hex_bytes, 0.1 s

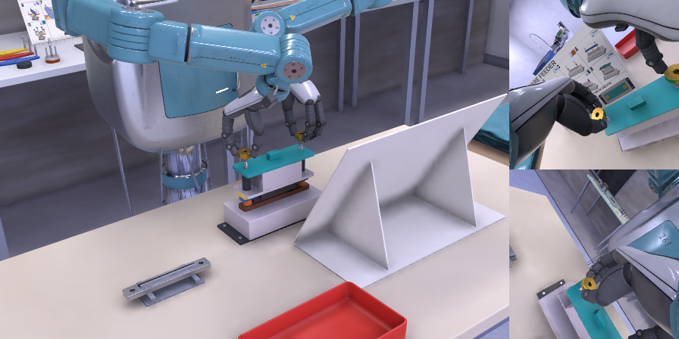R -38 530 1166, 1 100 0, -84 0 54, 22, tips 15 26 124, 24 63 125, 6 63 125. L 81 531 1244, 1 100 0, -73 1 69, 23, tips 15 -26 125, 24 -63 125, 6 -65 126. Base. Camera 713, -1 44 90, 100 3 0

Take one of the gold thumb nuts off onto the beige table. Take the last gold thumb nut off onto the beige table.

8538307E08038018C3EB38008008008008008008008008007A17FF7E0801802862EC8800800800800800800800800800800800800
